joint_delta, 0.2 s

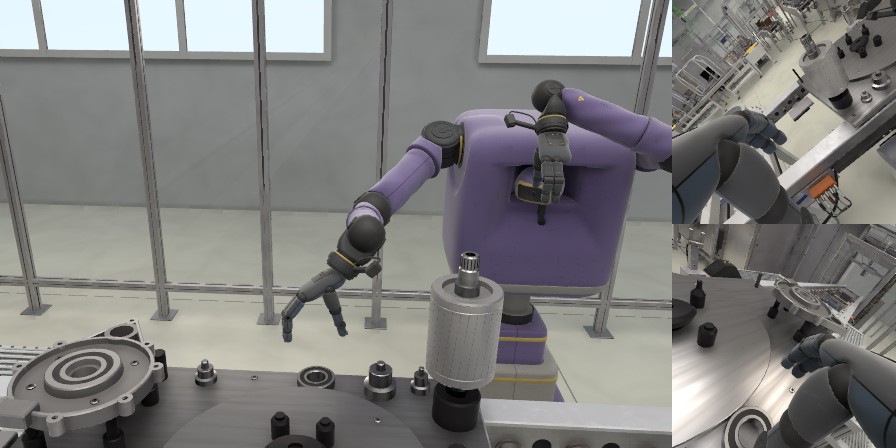R joints 63 37 -32 58 12 -83 79, 650 -531 1006, 22 1 -98, 26 -96 5, 83, tips 17 -11 104, 26 92 107, 7 92 107. L joints 103 -5 -68 98 62 -115 91, 406 -83 1218, 0 0 -100, -100 0 0, 83, tips 17 11 104, 26 -92 107, 7 -92 107. Torso joints 384. Camera 1540 -440 1532, -94 -6 -34, -6 100 1

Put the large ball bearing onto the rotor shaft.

R490491499480492528510500t500500500i500500500m500500500
